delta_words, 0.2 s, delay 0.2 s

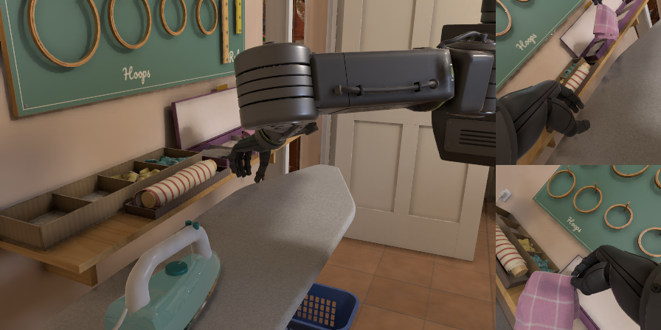R 36 214 1242, -58 81 0, -81 -58 1, 0, tips 13 36 103, 17 48 106, 4 46 105, -11 41 103, -23 43 92. L 8 307 897, -10 99 14, 63 17 -76, 22, tips 12 -22 104, 18 -56 105, 3 -57 105, -11 -57 102, -23 -59 92. Base. Camera 1366, 0 30 95, 100 0 0

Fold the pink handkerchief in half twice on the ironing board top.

R left 6 up 5 away 12 cw 1 tipleft 1t502515493i500487495m500496498r500500500l500500500 L left 2 up 3 near 2 tipleft 1 open 1t500500500i500500500m500500500r500500500l500500500
